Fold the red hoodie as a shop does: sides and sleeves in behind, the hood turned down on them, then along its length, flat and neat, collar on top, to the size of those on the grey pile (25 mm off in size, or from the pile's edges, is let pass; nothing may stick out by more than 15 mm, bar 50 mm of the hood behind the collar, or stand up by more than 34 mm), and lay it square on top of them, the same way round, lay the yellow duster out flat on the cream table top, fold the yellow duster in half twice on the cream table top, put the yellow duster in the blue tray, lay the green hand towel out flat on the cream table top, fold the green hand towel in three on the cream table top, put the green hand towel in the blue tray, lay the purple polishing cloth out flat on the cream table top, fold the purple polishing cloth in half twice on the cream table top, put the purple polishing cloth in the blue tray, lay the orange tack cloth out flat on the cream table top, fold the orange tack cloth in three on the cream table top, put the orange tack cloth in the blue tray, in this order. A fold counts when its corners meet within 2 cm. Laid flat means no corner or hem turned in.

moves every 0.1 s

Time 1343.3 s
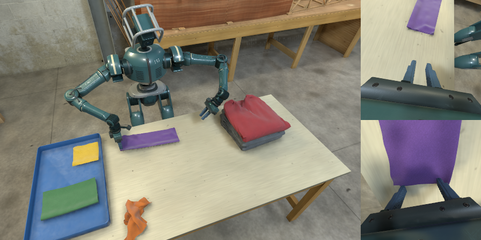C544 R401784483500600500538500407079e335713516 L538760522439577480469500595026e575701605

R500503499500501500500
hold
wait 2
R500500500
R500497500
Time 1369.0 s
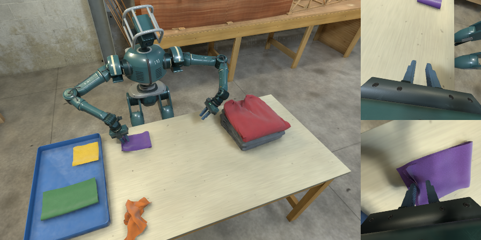C544 R411781485524597504596476516025e333712518 L538761522439577480469500595026e575701606

R500501500499499506500
R500500500500500502500
hold
hold
R499502499499500505496
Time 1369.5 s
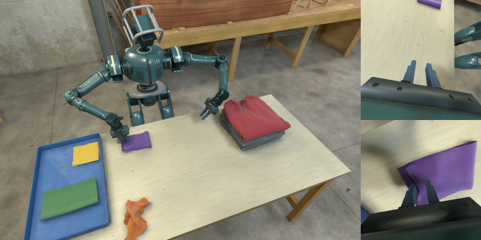C544 R411782485520598504596480517025e334712517 L538760522439577480469500595026e575701606

R498503499499500509493
R498502500499500506500
R497501501500500502488
R497501501500500500500
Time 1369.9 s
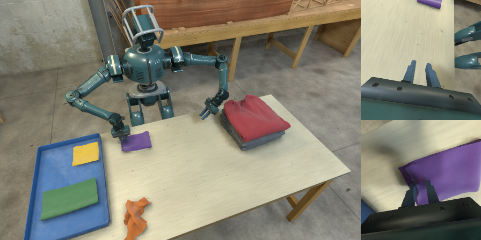C544 R410782485512599502598488517025e337713515 L538761522439577480469500595026e575701606

R497501500
R497500499500500500491
R498499499500500500495
R498500499500500500497
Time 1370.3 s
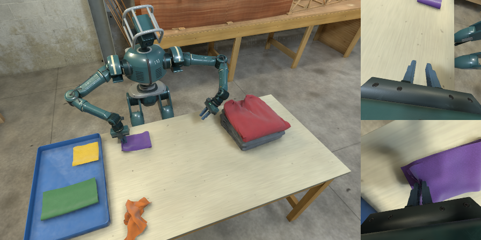C544 R409782485512599502598488517007e336713515 L538760522439577480469500595026e575701606

R498500500
R498500500
hold
R499501500
